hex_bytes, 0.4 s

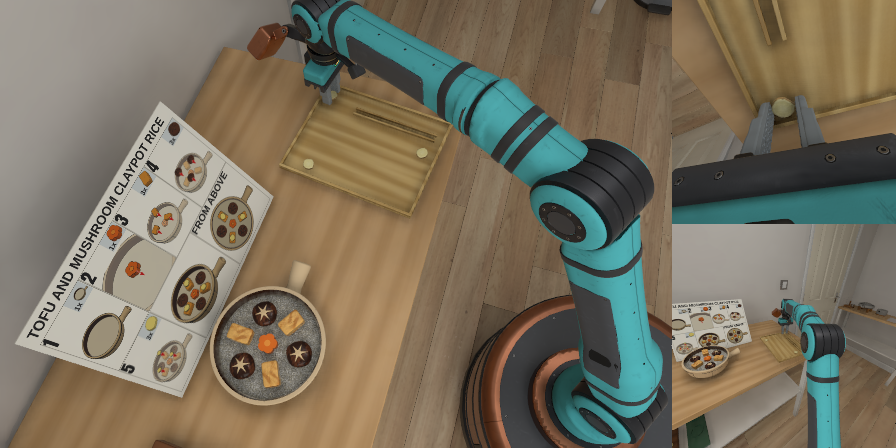R -81 871 699, 0 100 0, -49 0 -87, 26. Camera 898, -7 91 40, 100 8 0

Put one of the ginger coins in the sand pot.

82483161A800800800C9B
